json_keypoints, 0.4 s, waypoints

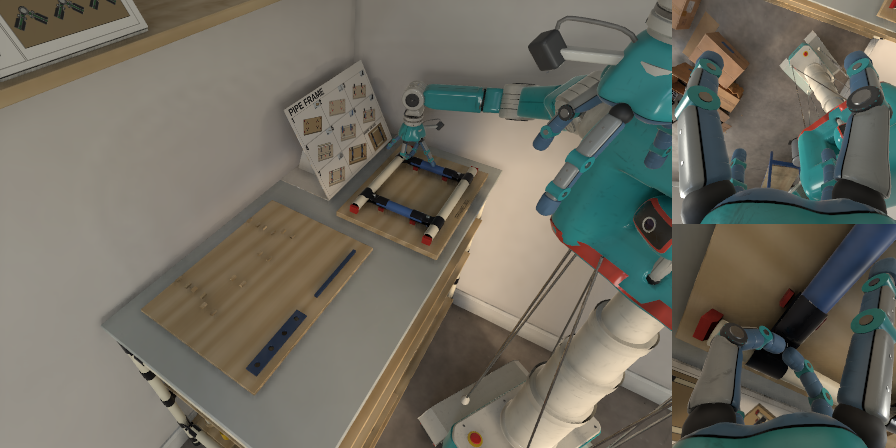R 44 -744 849, -4 6 -100, 93 36 -1, 2, tips 0 -8 112, 88 0 115, 0 8 111, -88 0 115. L 417 -17 1390, 0 0 -100, 0 -100 0, 126, tips 0 73 123, 73 0 123, 0 -73 123, -73 0 123. Base. Camera 770 129 1616, -33 -64 -70, -89 45 0
{"right": {"points": [48.6, -751.7, 968.8, 33.8, -748.4, 849.3, 54.4, -740.4, 849.0], "thumb": [0.0, -8.0, 112.0], "index": [88.3, 0.0, 115.2], "middle": [0.0, 7.6, 110.7], "ring": [-88.0, 0.0, 115.3]}, "left": {"points": [417.4, -17.0, 1510.4, 416.9, -90.0, 1390.4, 416.9, 56.1, 1390.5], "thumb": [0.0, 72.7, 123.1], "index": [72.8, 0.0, 123.1], "middle": [0.0, -72.8, 123.1], "ring": [-72.8, 0.0, 123.1]}, "base": [0.0, 0.0, 0.000]}

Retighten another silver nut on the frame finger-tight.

{"right": {"points": [49.7, -752.9, 967.4, 36.1, -742.5, 848.2, 55.0, -748.8, 847.2], "thumb": [0.0, 8.1, 96.6], "index": [83.4, 0.0, 118.3], "middle": [0.0, -14.5, 88.9], "ring": [-80.2, 0.0, 120.0]}, "left": {"points": [416.9, -17.6, 1510.5, 416.8, -90.7, 1390.5, 416.9, 55.4, 1390.4]}, "base": [-0.1, -0.2, 0.000]}
